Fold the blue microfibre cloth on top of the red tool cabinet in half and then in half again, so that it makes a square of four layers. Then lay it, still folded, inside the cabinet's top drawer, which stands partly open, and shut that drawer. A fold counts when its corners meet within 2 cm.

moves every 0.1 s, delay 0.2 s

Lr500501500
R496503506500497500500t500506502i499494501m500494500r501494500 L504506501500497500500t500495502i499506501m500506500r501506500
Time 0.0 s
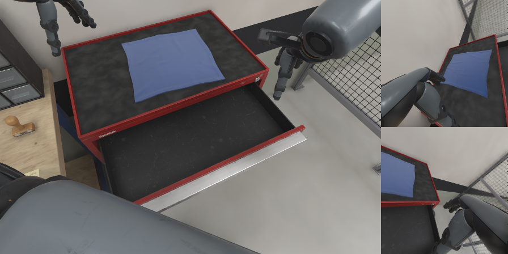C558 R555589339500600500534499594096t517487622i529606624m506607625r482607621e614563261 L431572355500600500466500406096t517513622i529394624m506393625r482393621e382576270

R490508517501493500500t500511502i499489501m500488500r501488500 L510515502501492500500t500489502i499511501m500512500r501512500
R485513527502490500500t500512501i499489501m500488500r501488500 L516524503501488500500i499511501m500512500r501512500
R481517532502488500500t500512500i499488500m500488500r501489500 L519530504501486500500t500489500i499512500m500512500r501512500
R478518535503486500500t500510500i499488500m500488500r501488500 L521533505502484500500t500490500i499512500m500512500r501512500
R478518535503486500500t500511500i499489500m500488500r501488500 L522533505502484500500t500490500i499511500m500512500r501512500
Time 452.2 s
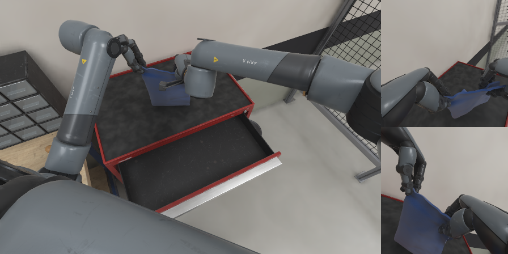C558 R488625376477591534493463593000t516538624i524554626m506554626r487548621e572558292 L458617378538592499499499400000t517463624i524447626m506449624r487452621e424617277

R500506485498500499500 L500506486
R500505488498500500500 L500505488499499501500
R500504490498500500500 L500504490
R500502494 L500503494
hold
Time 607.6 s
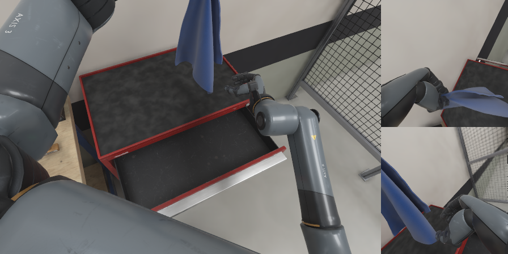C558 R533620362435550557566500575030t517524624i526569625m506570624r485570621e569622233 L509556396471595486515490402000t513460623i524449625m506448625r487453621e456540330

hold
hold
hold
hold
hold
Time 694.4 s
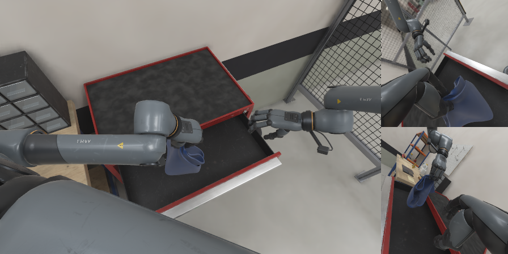C558 R559653337458590513414456525051t517513624i527581625m506581625r484581621e600551278 L494640321478595520405483475004t520473623i524451624m506453625r487453621e394587287

R485503501501500503500 L502485509500507501500e521520493
R486503502501500503500 L504487511501510501500e509504511
R486503502501500503500 L504488511500511501500
R486502501501500503500 L503488511500511501500
R486502500501500503500 L503487510500511500500
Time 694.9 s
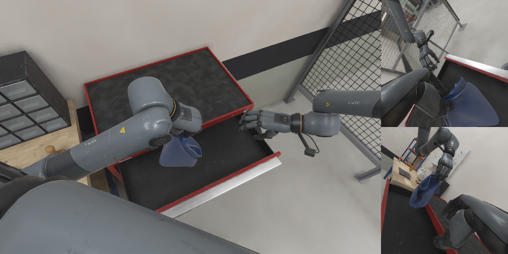C558 R550653338452587514417450524051t517513624i527581625m506581625r484581621e599554279 L494631325481595524402483489004t520473623i524451624m506453624r487453621e406608272

R486502499501500503500 L503487510500511500500
R487502500501500503500 L504488510500511500500
R487502500501500503500 L504488511500511500500
R487502501501500503500 L504488512500510500500
R490501501501500503500 L502492508500507499500
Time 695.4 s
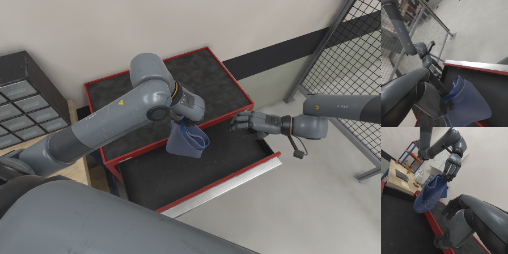C558 R543655338447584516420445523051t517513624i527581625m506581625r484581621e598558280 L497625331485595527402482509004t521473623i524451624m506453624r487453621e408605282

R496500500 L500496503
R500500499500500500500 L500499499500501500500
hold
R500500499
hold
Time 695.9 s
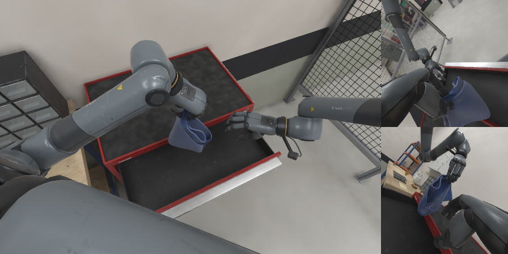C558 R540655338445582516421443523051t517513624i527581625m506581625r484581621e597560280 L497622334488595528403483517004t521472623i524451625m506453624r487453621e409604286

hold
hold
hold
hold
hold
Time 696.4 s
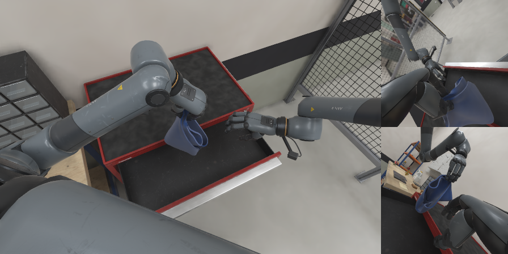C558 R540655338445582516421443523051t517513624i527581625m506581625r484581621e597560279 L497622334488595528403483517004t521472623i524451625m506453624r487453621e409604286

hold
hold
hold
hold
hold
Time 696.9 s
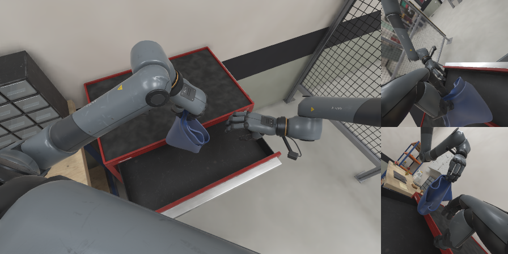C558 R540655338445582516421443523051t517513624i527581625m506581625r484581621e597560280 L497622334488595528403483517004t521472623i524451625m506453624r487453621e409604286

L500499500
hold
hold
hold
hold
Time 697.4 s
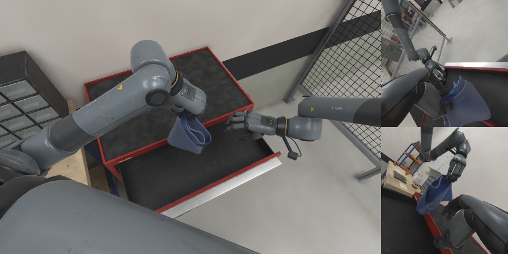C558 R540655338445582516421443523051t517513624i527581625m506581625r484581621e597560280 L497622334488595528403483517004t521472623i524451625m506453624r487453621e409604286

hold
hold
hold
hold
hold
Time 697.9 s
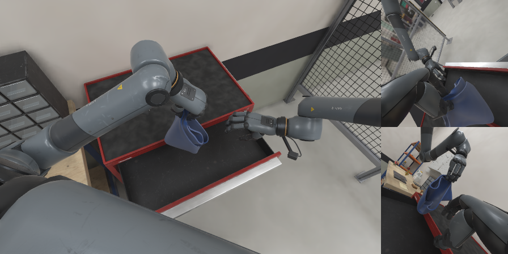C558 R540655338445582516421443523051t517513624i527581625m506581625r484581621e597560280 L497622334488595529403483517004t521472623i524451625m506453624r487453621e409604286

hold
hold
hold
hold
hold
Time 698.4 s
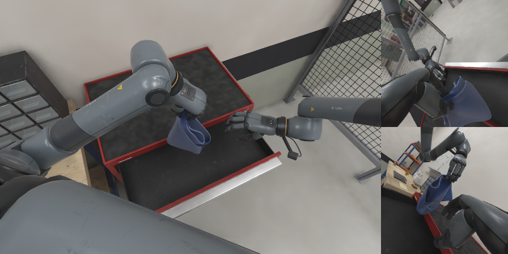C558 R540655338445582516421443523051t517513624i527581625m506581625r484581621e597560280 L497622334488595529403483517004t521472623i524451625m506453624r487453621e409604286

hold
hold
hold
hold
hold
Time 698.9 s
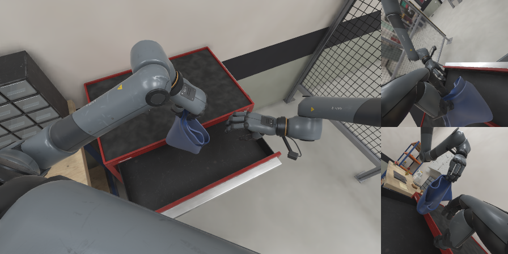C558 R540655338445582516421443523051t517513624i527581625m506581625r484581621e597560280 L497622334488595528403483517004t521472623i524451625m506453624r487453621e409604286

hold
hold
hold
hold
hold
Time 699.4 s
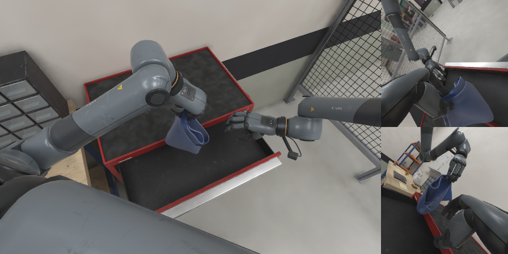C558 R540655338445582516421443523051t517513624i527581625m506581625r484581621e597560280 L497622334488595529403483517004t521472623i524451625m506453624r487453621e409604286

hold
hold
hold
hold
hold
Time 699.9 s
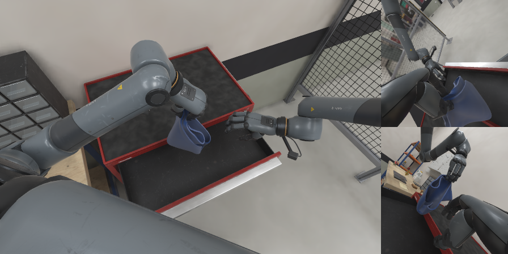C558 R540655338445582516421443523051t517513624i527581625m506581625r484581621e597560280 L497622334488595529403483517004t521472623i524451625m506453624r487453621e409604286

hold
hold
hold
hold
hold
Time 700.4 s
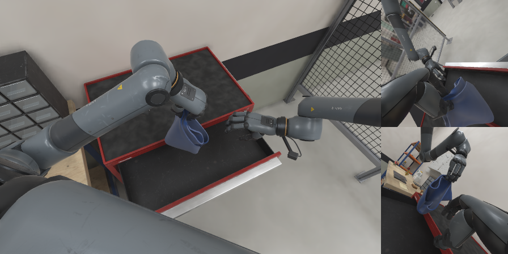C558 R540655338445582516421443523051t517513624i527581625m506581625r484581621e597560280 L497622334488595529403483517004t521472623i524451625m506453624r487453621e409604286

hold
hold
hold
hold
hold
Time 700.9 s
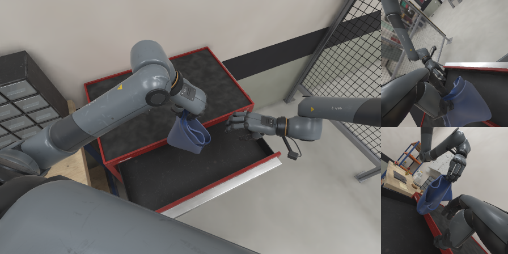C558 R540655338445582516421443523051t517513624i527581625m506581625r484581621e597560280 L497622334488595529403483517004t521472623i524451625m506453624r487453621e409604286

hold
hold
hold
hold
hold
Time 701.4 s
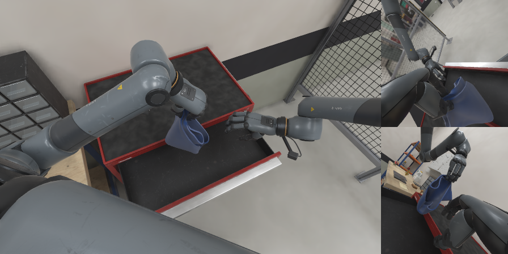C558 R540655338445582516421443523051t517513624i527581625m506581625r484581621e597560280 L497622334488595529403483517004t521472623i524451625m506453624r487453621e409604286

hold
hold
hold
hold
hold
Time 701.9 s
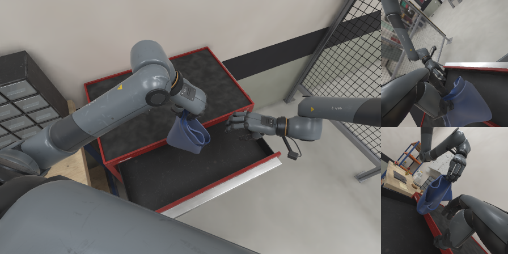C558 R540655338445582516421443523051t517513624i527581625m506581625r484581621e597560280 L497622334488595529403483517004t521472623i524451625m506453624r487453621e409604286

hold
R502501499500500499500 L498506495500496500500
R503502499 L496512490500491500500
R503502498499499498500 L496514487500489500500
R503503498 L496513487500489500500
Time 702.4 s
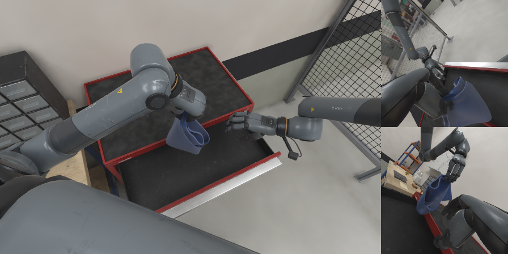C558 R540656338446582516421443523051t517513624i527581625m506581625r484581621e597560279 L497624332487595528402483513004t521473623i524451624m506453624r487453621e408604285

R504503499500499498500 L496513488500489500500
R504503498 L496513489500489500500
R504502499500500498500 L496514490500489501500
R504503499499500498500 L496514489500490501500
R503502499499499498500 L496514489500489500500
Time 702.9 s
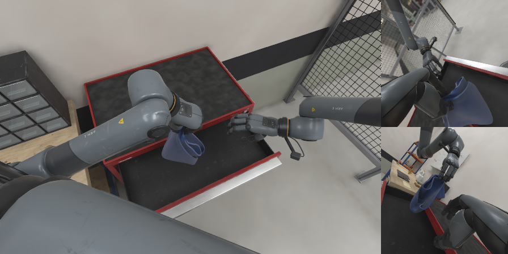C558 R542657337448584515419446522051t517513624i527581625m506581625r484581621e597560280 L494631326481595524402483492004t520473623i524451624m506453624r487453621e406607275

R503502498 L495515489500489500500
R504503498500499498500 L495518491500492500500
R504504498499499497500 L496521493500495500500
R504503499 L496522494500495501500
R505503499500499498500 L496523494500495501500
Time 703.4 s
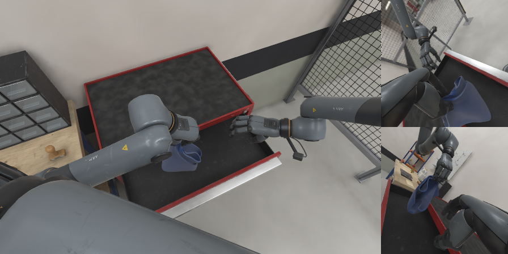C558 R545659337451586513417449522051t517513624i527581625m506581625r484581621e597560280 L492640321477595520405483474004t519473623i524451624m506453625r487453621e404609265

R505504498500499497500 L496523495500496500500e501502482
R504503498499499497500 L497522496500497500500e501502484
R504503498499499498500 L498522497501498500500
R504503499499499498500 L500524499
R504504498499499498500 L502524502499500500500
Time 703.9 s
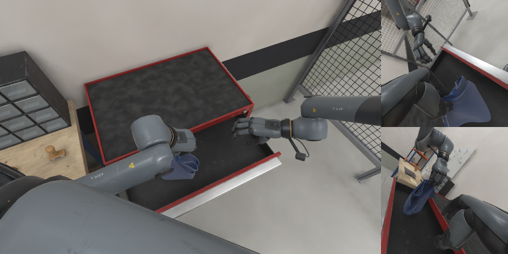C558 R547661336455588511414453521051t517513624i527581625m506581625r484581621e596559281 L490653319475595518407482467005t519473623i524451624m506453625r487453621e404610257

R505504498500499498500 L503523503
R505504499500499498500 L504520505498500501500
R504503499499500498500 L506519506
R503502498499500498500 L507516507498500502500
R503502498500499498500 L506513507
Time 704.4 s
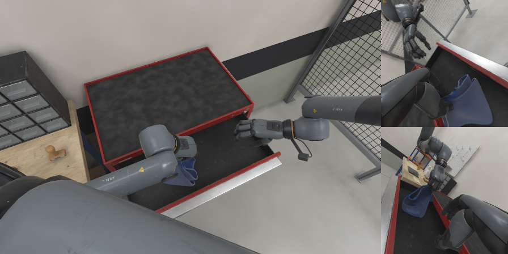C558 R550663335458590510412457520051t517513624i527581625m506581625r484581621e595559281 L491665320474595516408481467005t519473623i524451624m506453624r487453621e407612256

R503502499 L505511506499499501500
R502502499500500499500 L505509505499499501500
L503504503499500501500
hold
hold
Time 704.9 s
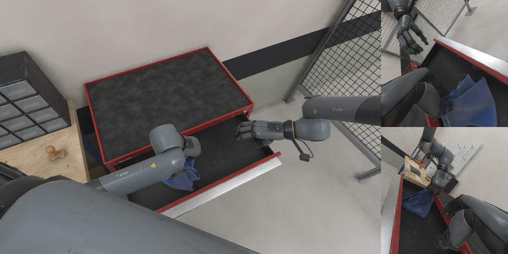C558 R551664334460591509411459520051t517513624i527581625m506581625r484581621e595559281 L494672323472595514408478467005t519473623i524451624m506453624r487453621e412615260

hold
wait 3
Rt513506501i501509500m500504500
Rt540527494i503527496m500517503r499510500
R500500500t553549479i505544486m500546495r497528498
Rt540566462i505546478m500562480r495547488
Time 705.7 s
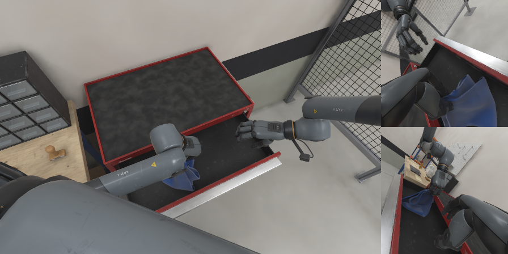C558 R551664334460591509411459520052t519514624i527582625m506581625r484581621e595559281 L494672323472595514408477467005t519473623i524451624m506453624r487453621e412615261

Rt503567455i504532479m500551475r495549478
Ri502518485r497534479
Rt483522485i501509491m500510491
Rt493506497r499506494
R500501500500499499500t496503499
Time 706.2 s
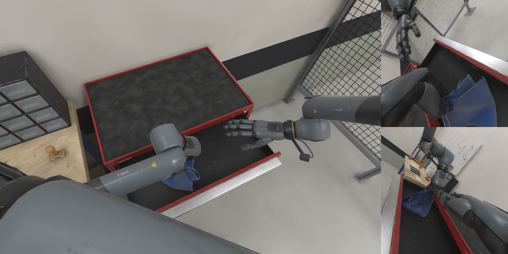C558 R551664334460591509411459520031t567596577i533638601m506650605r479638603e595559281 L494672323472595514408477467005t519473623i524451624m506453624r487453621e412615261

R496509498499498495500
R491518497498496490500t498501500
R488523496498494486500
R488525496498494484500
R488527495498494484500
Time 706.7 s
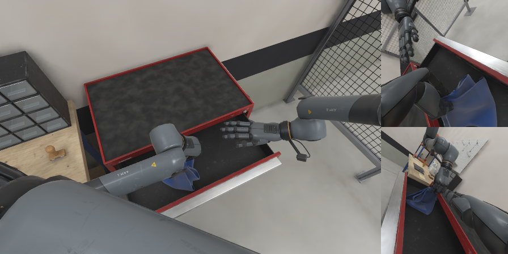C558 R549669333467594506407466517028t558603574i533642597m506653602r478644597e592559283 L494672323472595514408477467005t519473623i524451624m506453624r487453621e412615261

R488527495498494484500
R488526496498495484500
R487526495498495485500
R482523492499495488500
R476519489500496491500
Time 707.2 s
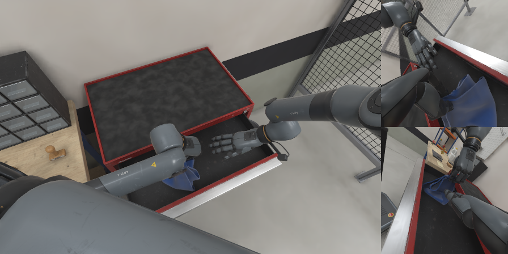C558 R544683331495600500400495507028t558603574i533642597m506653602r478644597e576561290 L494672323472595514408477467005t519473623i524451624m506453624r487453621e412615261

R474516488500498493500
R474515488500498494500
R476513488500498495500
R478511489500499496500
R480509491
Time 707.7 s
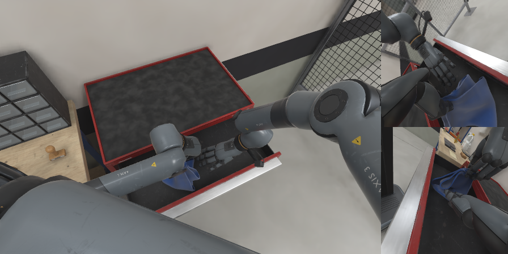C558 R533694325512599499401512501028t558603574i533642597m506653602r478644597e560566292 L494672323472595514408477467005t519473623i524451624m506453624r487453621e412615261

R482508492
R487508494
R490509495
R494509496
R496508498
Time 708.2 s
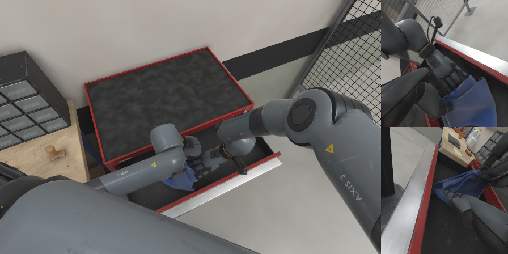C558 R523699321516599499401516500028t558603574i533642597m506653602r478644597e552569291 L494672323472595514408477467005t519473623i524451624m506453624r487453621e412615261

R498505499
hold
hold
hold
R505502502
R509504504501500500500
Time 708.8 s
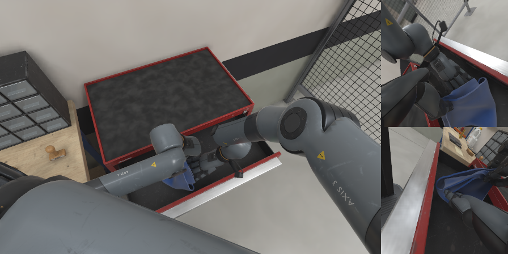C558 R520703320516599499401516500028t558603574i533642597m506653602r478644597e550572290 L494672323472595514408477467005t519473623i524451624m506453624r487453621e412615261

R513503505
R514501506
R514500506
R514500506
R514500506
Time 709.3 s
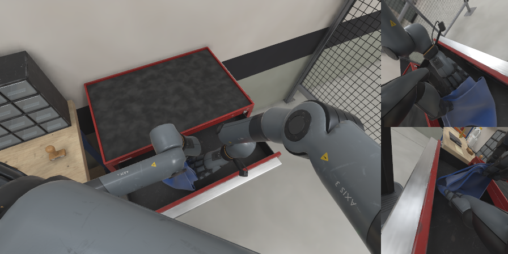C558 R525704322516599500401516500028t558603574i533642597m506653602r478644597e553574290 L494672323472595514408477467005t519473623i524451624m506453624r487453621e412615261

R514501506
R514501506
R514500506
R514499505
R514499505501500501500
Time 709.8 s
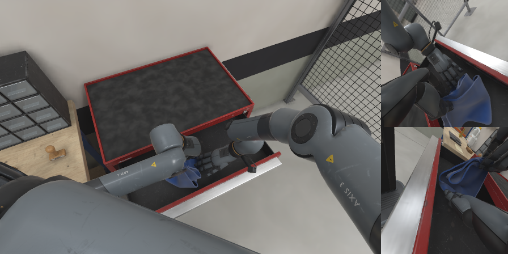C558 R533704325516599500401516500028t558603574i533642597m506653601r478644597e556576289 L494672323472595514408477467005t519473623i524451624m506453624r487453621e412615261

R513498505
R513496506
R512494506
R511491506
R510490505
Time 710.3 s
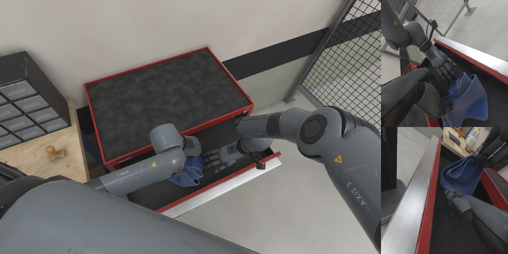C558 R540703328515599501401515500028t558603574i533642597m506653601r478644597e560576289 L494672323472595514408477467005t519473623i524451624m506453624r487453621e412615261

R510490505
R510490506
R509492505499500500500
R505496502
hold
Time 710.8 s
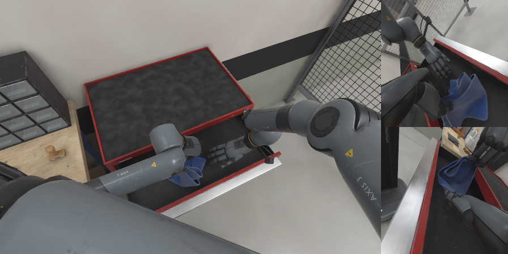C558 R546698332515599501401515501028t558603574i533642597m506653602r478644597e563572290 L494672323472595514408477467005t519473623i524451624m506453624r487453621e412615261

hold
R490501497502501499500
R480502493503503499500
R475502491503504499500
R475503491503504499500
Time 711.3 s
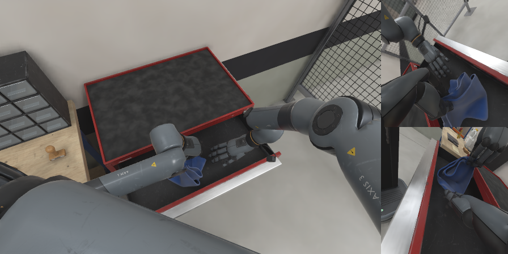C558 R546697332515599501401515501028t558603574i533642597m506653602r478644597e563571290 L494672323472595514408477467005t519473623i524451624m506453624r487453621e412615261

R477504493503503499500
R480506494502502500500
R485508496
R489510497
R494510498
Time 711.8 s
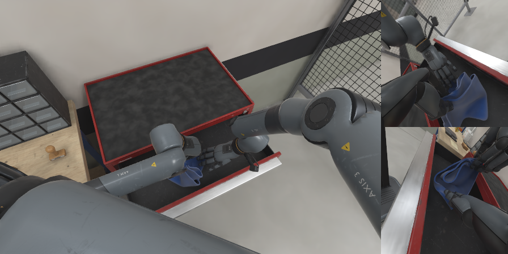C558 R534699328517598505402517508028t558603574i533642597m506653602r478644597e559569291 L494672323472595514408477467005t519473623i524451624m506453624r487453621e412615261

R498508499
R504505500
R510502502
R515501504
R517501506
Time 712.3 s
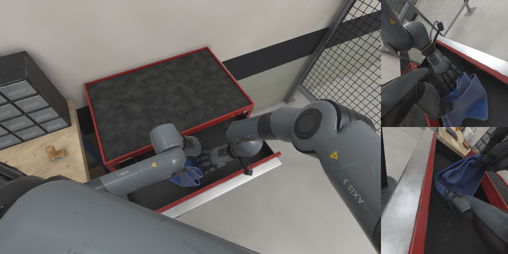C558 R531704327517598505402516508028t558603574i533642597m506653602r478644597e557574290 L494672323472595514408477467005t519473623i524451624m506453624r487453621e412615261

R517500506
R516500505
R516500505
R516500505
R516500506
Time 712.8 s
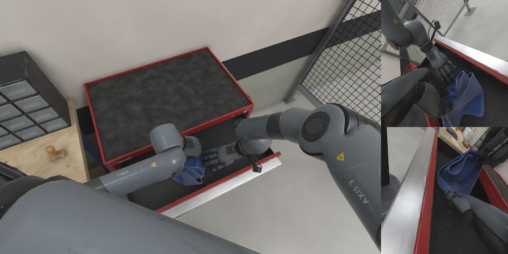C558 R539704330517598505402516508028t558603574i533643597m506653602r478644597e561576289 L494672323472595514408477467005t519473623i524451624m506453624r487453621e412615261

R516501507
R516500507
R516500506
R516500507
R515500506m500499500
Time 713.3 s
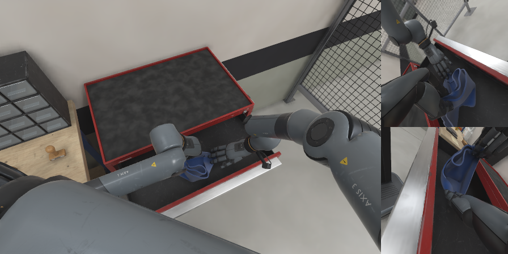C558 R548704333516598505402516508029t558603574i533643597m506654601r478644597e564578287 L494672323472595514408477467005t519473623i524451624m506453624r487453621e412615261

R514496505500501500500
R512492505501503501500
R511488504501503502500
R509486503500503502500
R508486502500504503500
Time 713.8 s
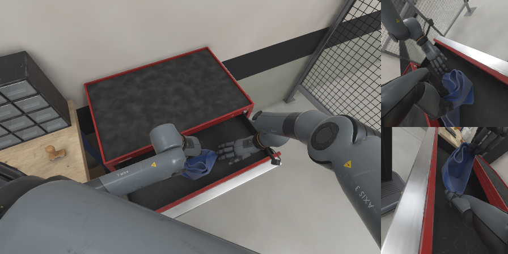C558 R556702336516599506402515510028t558603574i533643597m506653601r478644597e567579287 L494672323472595514408477467005t519473623i524451624m506453624r487453621e412615261

R508487502500503503500
R505492501500502501500
hold
hold
hold
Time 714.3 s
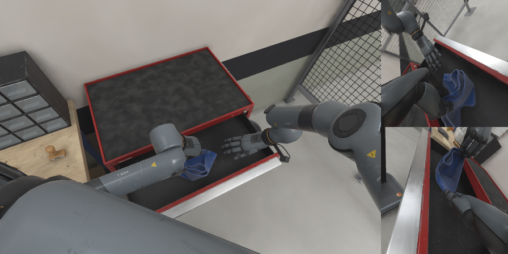C558 R560696338512599505402511515028t558603574i533643597m506653601r478644597e572573288 L494672323472595514408477467005t519473623i524451624m506453624r487453621e412615261

hold
L501492499501500499500
L502483499
L502479499501500499500
L502480499502500498500
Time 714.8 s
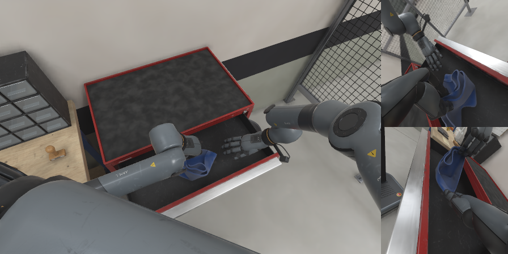C558 R560696337512599505402512516028t558603574i533643597m506653601r478644597e572573288 L495669323473595514408479467005t519473623i524451624m506453624r487453621e412615261

L501480499
L501480499
L501479500501500500500
L501480500
L501480500
